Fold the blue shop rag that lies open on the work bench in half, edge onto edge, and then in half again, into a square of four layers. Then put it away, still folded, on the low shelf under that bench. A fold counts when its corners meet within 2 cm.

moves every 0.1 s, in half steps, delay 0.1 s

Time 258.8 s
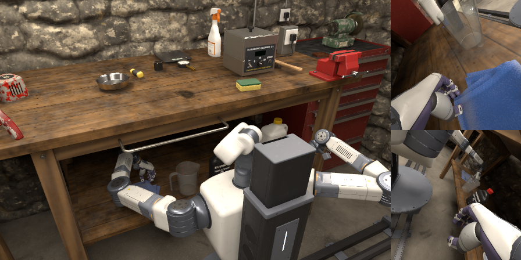C530 R612717514501600501400501508031t515524625i521570626m504569625r487570621l472572609e667675441 L427761557489599495411488456018t515470624i521437625m504436625r487437622l473434610e419703472

L500502500t500496500i500505500m500504500r500505500l500506500
L500504500t500496500i500505500m500504500r500505500l500506500
L498506501t500496500i500505500m500504500r500505500l500506499
L498506501t500496500i500506500m500504500r500505500l500506499
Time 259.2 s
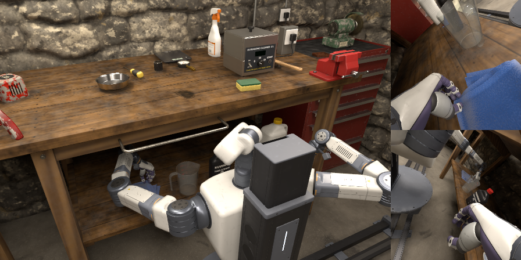C530 R612717514501600501400501508031t515524625i521570626m504569625r487570621l472572609e667675441 L427761557489599495411488456009t515466624i521443626m504441625r487443622l473442610e419704472

L500508500t500495500i500506500m500505500r500505500l500506500
Lt500494500i500507499m500505500r500506500
Lt500493499i500507498m500505500r500506500l500505500
Lt500497499m500505500
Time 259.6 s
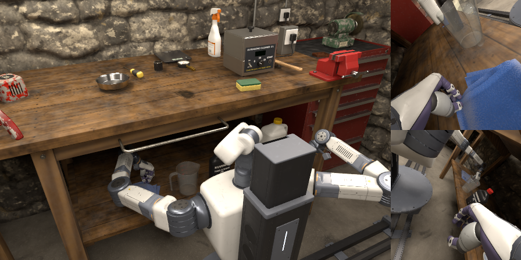C530 R612717514501600501400501509031t515524625i521570626m504569625r487570621l472572609e667675441 L427761557489599495411488456004t515465626i521447626m504446626r487450622l472448610e420704473

Li499504499m500506500
L498508499i499502500m500506500
Lt501488497i499504498m500501498
Lt502480494i499509497m500502497
